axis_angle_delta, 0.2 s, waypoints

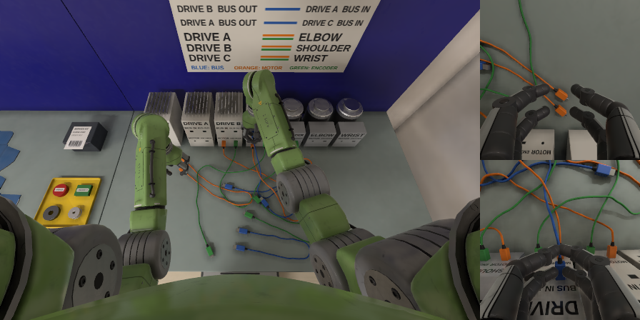R 553 -53 973, -1 0 -100, 0 100 0, 0, tips 18 -5 145, 18 4 146, -18 10 145, -18 -10 145. L 432 238 945, 2 0 -100, 0 100 0, 28, tips 19 22 147, 18 -22 147, -18 -22 147, -18 23 147. Base. Head 0 62. Camera 93 1 1646, 47 0 -88, 0 -100 0

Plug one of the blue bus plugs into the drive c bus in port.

right position: 0.9 -0.1 0.1; rotation: -0.18 -0.96 0.21 0.5; gripper: 0.1; thumb: 0.0 2.8 -1.9; index: 0.0 -4.2 -3.4; middle: 0.0 -3.9 -2.9; ring: 0.0 3.9 -2.8
left position: 0.1 0.0 -0.1; rotation: 0.11 0.99 0.00 0.1; gripper: 2.9; thumb: 0.0 0.0 0.0; index: 0.0 0.1 0.0; middle: 0.0 0.0 0.0; ring: 0.0 0.0 0.0
base: 0.0 0.0 0.0
